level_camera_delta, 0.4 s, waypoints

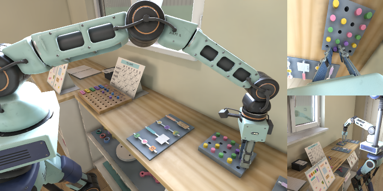R 343 477 402, 10 99 -3, 35 -1 94, 24. Base. Camera 1281, -1 48 88, 100 2 0

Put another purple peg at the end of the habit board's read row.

R500501500500500500484 B500500500
